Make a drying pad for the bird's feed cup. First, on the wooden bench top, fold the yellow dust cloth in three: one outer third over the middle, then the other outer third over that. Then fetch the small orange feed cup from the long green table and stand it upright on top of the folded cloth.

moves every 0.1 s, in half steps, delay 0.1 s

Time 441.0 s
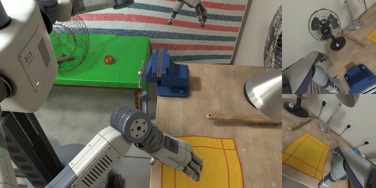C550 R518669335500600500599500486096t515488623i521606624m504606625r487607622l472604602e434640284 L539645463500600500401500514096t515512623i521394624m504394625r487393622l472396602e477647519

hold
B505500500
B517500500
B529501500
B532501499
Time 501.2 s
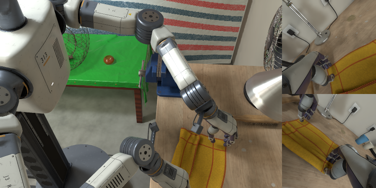C550 R520707336501600500595499469022t514528624i521566626m503566625r487566622l472567609e439654282 L562703372500600500403500526026t515474624i521432625m504432625r488432621l472430609e505643455

R498508499500500500500
Rt501500500i500501500m501501500
Rm501500500
hold
Rm500499500
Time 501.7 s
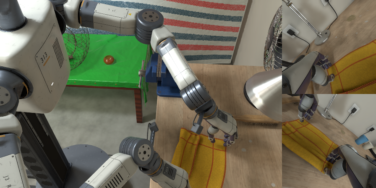C550 R520707336502600500595498469022t515529624i521566626m504566625r487566622l472567609e438654282 L562703372500600500403500526026t515474624i521432625m504432625r488432621l472430609e505643455

R501506498t501492500i500507500m500506500r500506500l500507500
R510506495t501481500i500518499m500517500r501512500l500515500
R518504492t501479500i500520499m500519500r500512500
R519504493t500481499i500516499m500515499r500509500
R514504496t500487499i500505500m500509499
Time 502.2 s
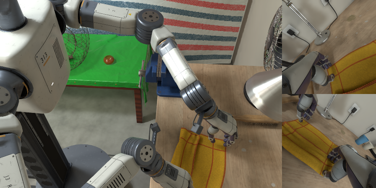C550 R522707335501600500595499469049t516516624i521581625m504580625r488577622l472581609e439654282 L562703372500600500403500526026t515474624i521432625m504432625r488432621l472430609e505643455

R507506498i500496501m500505500
R501504498t500507501m500499501r500499500l500499500
Rt501520500i500492500m500494501
Rt501528498i500489500m500491500
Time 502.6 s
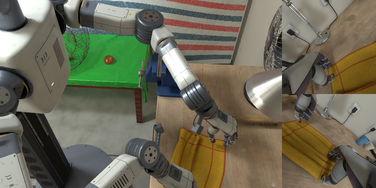C550 R524707334501600500595499469062t515508624i521583625m504587625r487580622l472582609e440654283 L562703372500600500403500526026t515474624i521432625m504432625r488432621l472430609e505643455

Rt501523497i500491499m500493499
Rt501514497i500492499m500492499r500494500l500494500 L503502500
Rt500503500i500494499m500493500r500491500l500491500
Rt499497501i500497500r500492500
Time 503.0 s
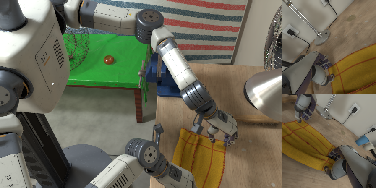C550 R524707334501600500595499469025t516534621i521572624m504576624r487576622l472578609e440654283 L562703372500600500403500526026t515474624i521432625m504432625r488432621l472430609e505643455

Rt499495502m500497501r500494500l501495500
Rt499495502r500496500l501496500
Rt500496501
Rt500496501m500498500r500498500l500498500
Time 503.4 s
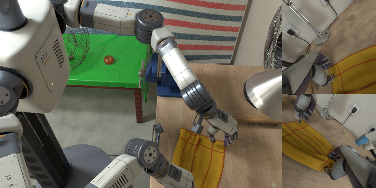C550 R524707334501600500595499469025t516531623i521570625m504573625r487568622l473570609e440654283 L562703372500600500403500526026t515474624i521432625m504432625r488432621l472430609e505643455

R500500500l500498500
R500484500500498503500t500496501m500499500
R501464498502498504500i500501501
R519458490502496504500t500493501i500503501m500502500r500505500l500507500
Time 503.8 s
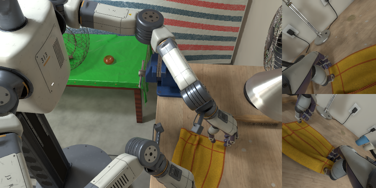C550 R524704334500600500595500470029t515527624i521570625m504571625r487567622l473568609e440653283 L562703372500600500403500526026t515474624i521432625m504432625r488432621l472430609e505643455

R538466483t500486500i500510500m500509500r500513500l500512500
R557482478500496503500t500488500i500509500l500511500
R565490474502496501500r500508499l500508500
R568500474500496500500
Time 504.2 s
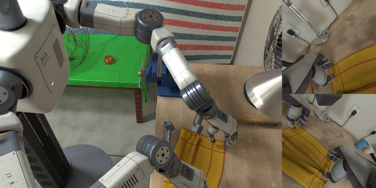C550 R532699331498600501596502472049t515515624i521579625m504579625r487579622l473580609e444651284 L562703372500600500403500526026t515474624i521432625m504432625r488432621l472430609e505643455

R565502474
R555510479498498499500
R543514484
R525512490
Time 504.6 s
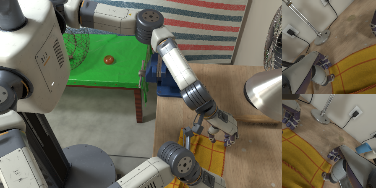C550 R544700326498600500597502474052t515513624i521580625m504580625r487581621l473583609e450651287 L562703372500600500403500526026t515474624i521432625m504432625r488432621l472430609e505643455

hold
R501500498
hold
hold
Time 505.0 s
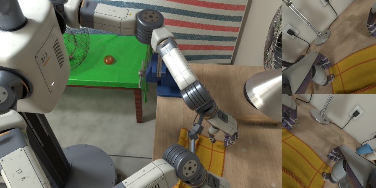C550 R546701325498600500597502474052t515513624i521580625m504580625r487581621l473583609e451652288 L562703372500600500403500526026t515474624i521432625m504432625r488432621l472430609e505643455

R496504499500502500500t500510500i500490500m500491500r500491500l500492500 L498504496500504500500t500502500i500499500m500498500r500498500l500498500
R481516497500510500500t500505500i500498500m500499500r500494500l500494500 L495514490502510501500
R473524498501514498500t500502500i500498500m500498500r500498500l500500499 L492522488502514501500i500499500
R480524499t500503500i500494500m500495500r500495500l500496500 L494524489
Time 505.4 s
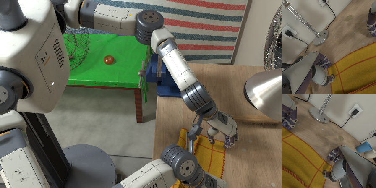C550 R543704325499600501595501469043t515519624i521576626m504577625r487575621l472578609e449653288 L562705371500600500405499531029t515475624i521431625m504431625r488431621l472429609e505644454

R494518500500504500500i500495500m500495500r500495500 L498524496
R500512500i500494500m500495500l500495500 L500522500
R502510501t500503500m500496500r500498500l500496500 L500520503
Rt499503500
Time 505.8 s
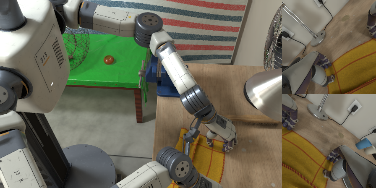C550 R542706325499600501594501467033t516522624i521569626m504571625r487570621l472573609e449654288 L561707370501600500405501533029t515475624i521432625m504431625r488431621l472429609e504645454

Rt500505499i500496499 L502518501
Rt500501500i501500500r500499500 Li500498501m501500501
Rt500501500i500501500 Lm501499501
hold
hold
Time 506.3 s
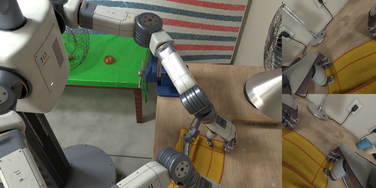C550 R542707325499600501594501467028t515526624i521568625m504568625r487568621l472571609e449654288 L561707370501600500405501533029t515476624i521432625m504432625r488431621l472429609e504646454

hold
L500516503t500499501i500497501
R503506497 L500516503502500501500
R503510497 L500514503500500500500i501496501m500498501
R501514498
R501514498 L502514501t499501500m499499500
R501514498 Li500498500m499499500
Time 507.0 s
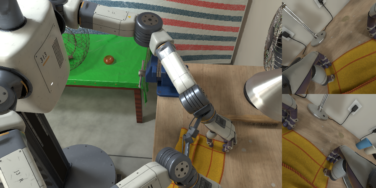C550 R542707325500600501594501467027t515526624i521567625m504568625r487568621l472571609e449654288 L561707370501600499406501533029t515474625i521430626m505431626r488431621l472429609e505646454

Rm500501501
Ri501502501 Lt499502500
Rt500500501m499502501 Li500499500
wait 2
R500514500500500500500i500503501m500502501
Rt499499500 Lt500503500
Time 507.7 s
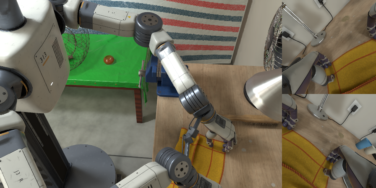C550 R542707325500600500594500467027t515526625i521567626m504568625r487568621l472571609e449654288 L561707370501600499406501533029t515474624i521430625m504430625r488431621l472429609e504646454

Lm501500500
Rt500498500 Li500499500
Ri500503500 Li500499500
Rt500498500 Li499500500
Lm499500500
hold
R501514498t500504500i500496500m500495500r500496500l500495500 Lt500497500i500504500m500504500r500504500l500505500
Ri500495500
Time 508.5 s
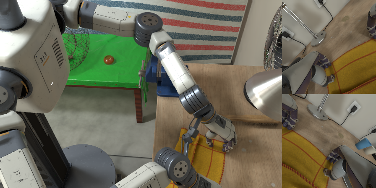C550 R542707325501600500594499467028t515526624i521569625m504568625r487568621l472571609e449654288 L561707370501600499406501533029t515475624i520431625m504431625r488431621l472429609e504646454

Ri500495500m500495500r500496500l500494500 Lt500496500i501505500m500504500r500504500l500505500
Rt500505500i500495500m500495500r500496500l500494500 Lt500496500i501505500m500504500r500504500l500505500
Ri500495500m500495500r500496500l500494500 Lt500496500i500505500m500504500r500504500l500505500
Rt500504500i500495500m500495500r500496500l500494500 Lt500498500i500505500m500504500r500504500l500505500
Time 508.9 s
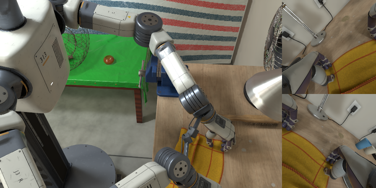C550 R542707325501600500594499467019t515529624i521563625m504562625r487563621l472563609e449654288 L561707370501600499406501533023t515474624i521436625m504436625r488436621l472435609e504646454

Rt500505500i500495500m500495500r500496500l500494500 Lt500500499i500505500m500504500r500504500l500505500
Rt500505500i500495500m500495500r500496500l501494500 Li500505500m500504500r500504500l501505500
Rt500506500i500495500m500495500r500496500l501494500 Li500505500m500504500r500505500l501505500
Rt501506500i500495500m500495500r500495500l500494500 Lt500501500i500505500m500504500r500505500l500505500
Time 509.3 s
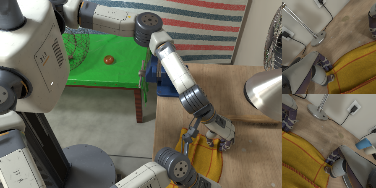C550 R542707325501600501594500467008t514533625i521556626m504556625r487558621l472555610e449654288 L561707370501600499406501533017t515473624i521441625m504441625r488441621l472442609e504646454

Rt501507500i500494500m500495500r500495500 Lt500501501i500505500m500504500r500505500l500505500
Ri500494499m500495500r500495500 Li500506500m500504500r500505500l500505500
R503514497t501504499i500497499m500499500r500493500 Li500506499m500504500r500505500l500505500
Rt501513496i500494498m500497499 Li500507498m500505500r500505500l500503500
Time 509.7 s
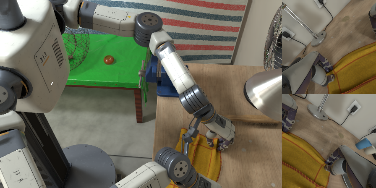C550 R542707325500600501594500467000t514537626i521551626m504549626r487551622l472550610e449654288 L561707370502600499406502533012t515474624i521448626m504447625r488448622l472449609e504646454

Rt502521492i499490496m501495497 Lm500505500r500504500
Rt503526490i499487495m501494497 Lm500504500
Lt501490499m500500499
Lt501482496i499505498m500501499
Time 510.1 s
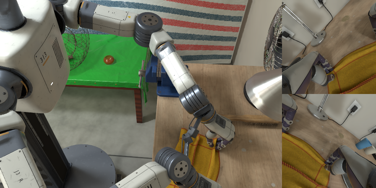C550 R542707325500600501594500467000t515539625i522550626m504549625r487547621l472549610e449654288 L561707370501600499406501533005t515473624i521454624m504453625r488453622l472451609e504646454

Rt503525490i497487495m500493497 Lt502475492i498509496m500503498
Lt502479493m500504498
Li499510496
Rt503525490 Lt503480493m501503499
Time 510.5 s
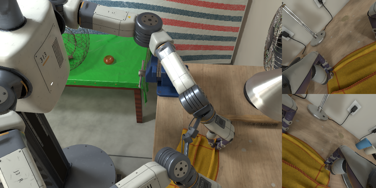C550 R542707325500600501594500467000t514539625i522550626m503549625r487547621l472549610e449654288 L561707370501600499406501533000t514466624i518453624m504454623r488453622l472451609e504646454

Lt503480493i502511495
Lt504479493m500504499
Li501511495
hold
